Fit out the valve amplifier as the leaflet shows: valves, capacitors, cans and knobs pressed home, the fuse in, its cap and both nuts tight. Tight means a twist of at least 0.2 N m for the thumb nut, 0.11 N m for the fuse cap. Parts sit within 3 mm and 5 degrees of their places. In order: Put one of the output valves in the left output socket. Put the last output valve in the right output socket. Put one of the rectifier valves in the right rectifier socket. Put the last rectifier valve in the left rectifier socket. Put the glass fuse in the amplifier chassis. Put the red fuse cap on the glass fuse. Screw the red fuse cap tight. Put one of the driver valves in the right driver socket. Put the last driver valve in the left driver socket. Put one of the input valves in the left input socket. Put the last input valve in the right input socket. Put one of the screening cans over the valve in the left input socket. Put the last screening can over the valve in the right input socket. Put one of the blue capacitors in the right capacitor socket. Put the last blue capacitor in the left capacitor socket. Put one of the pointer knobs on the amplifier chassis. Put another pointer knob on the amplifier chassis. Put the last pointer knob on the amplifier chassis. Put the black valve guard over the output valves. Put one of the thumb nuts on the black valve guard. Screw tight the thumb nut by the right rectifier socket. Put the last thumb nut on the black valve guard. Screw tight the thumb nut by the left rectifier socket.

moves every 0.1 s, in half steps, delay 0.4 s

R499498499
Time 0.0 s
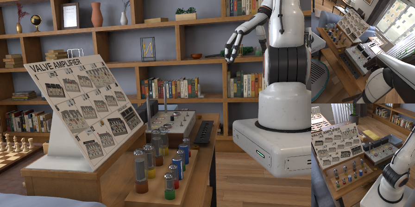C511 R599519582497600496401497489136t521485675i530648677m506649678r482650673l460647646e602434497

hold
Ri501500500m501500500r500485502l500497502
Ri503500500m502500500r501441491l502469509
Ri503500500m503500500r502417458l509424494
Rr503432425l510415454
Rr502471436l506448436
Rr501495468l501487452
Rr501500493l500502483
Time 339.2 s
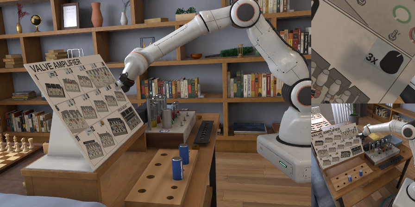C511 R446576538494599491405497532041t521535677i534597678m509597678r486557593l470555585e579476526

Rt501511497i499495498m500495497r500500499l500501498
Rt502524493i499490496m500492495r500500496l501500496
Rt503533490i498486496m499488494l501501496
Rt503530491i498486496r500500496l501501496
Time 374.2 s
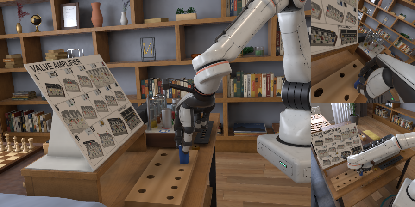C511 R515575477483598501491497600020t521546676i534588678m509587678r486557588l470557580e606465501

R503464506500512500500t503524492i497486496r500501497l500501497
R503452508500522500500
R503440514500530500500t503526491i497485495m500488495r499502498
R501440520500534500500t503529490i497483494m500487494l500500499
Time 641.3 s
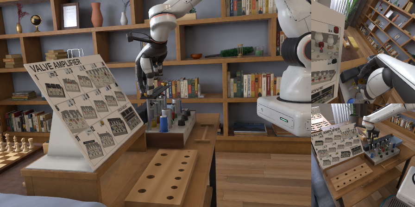C511 R487541538495600502470496595016t521547676i534584677m509584678r486561579l469559572e597427516

R501498501500562497500
R503496500499562499500
R503496500497562500500
R501498501497562500500
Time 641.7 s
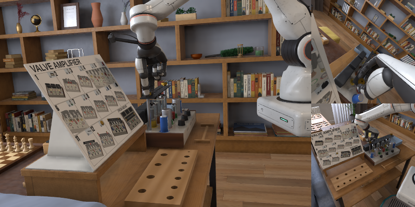C511 R488541540496600504518496598016t521547676i534584677m509584678r486561579l469559572e584433514

R501498501499562499500m499485493
R503498500499562499500
R503496500497562500500
R503496500497562500500
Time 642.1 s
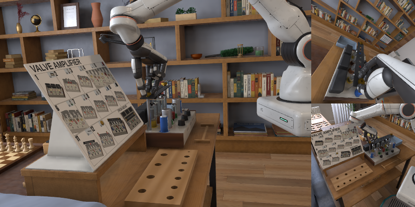C511 R489541540498600506562497578016t521547676i534584677m509584678r486561579l469559572e572442515

R503498500497562500500
R503496500497560500500
R503496500497548500500
R503496500499534501500
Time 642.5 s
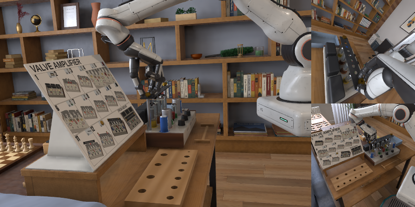C511 R490541540501600505592497540016t520547676i534584678m508584678r486561579l469559572e563451518

R501496499499518501500
hold
hold
hold
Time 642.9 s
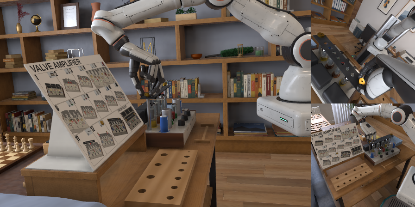C511 R491541540504600504600496503016t520547676i534584678m508584678r486561579l469559572e557457524

hold
Rt503526491i498489496m500486493
Rt501513496i499495498m500493497
Rt500499500i499500500m499500500
Ri500501500m500501500
Rt500498500i500501500m500501500
Rt500498500i500501500m500502500
R503498500t500497500i500502500m500503500
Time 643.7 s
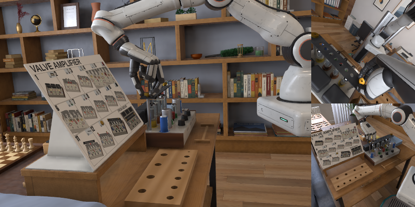C511 R491541539504600503600497494017t521547676i534585678m508585678r486561579l469559572e557458525

Rt500493500i500508499m500509499r500499502l500499502
Rt500495500i500509499r500497509l501497507
Ri500506500m501505500r500498506l501498505
Rt501499500i500501501r500496506l501498508
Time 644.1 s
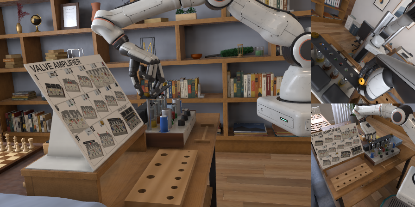C511 R491541539503600503600497495022t521544676i534587678m508587678r486561579l469559572e557458525

Rr500497505
Rl501499505
Rr500500503
Rr500501502l500500502
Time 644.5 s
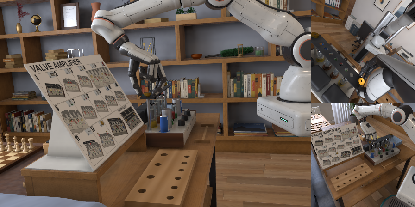C511 R491541539503600503600497495036t521539676i534596677m508595678r486559586l469556577e557458525

Rr500501502
Rr500501502
hold
R504500501
hold
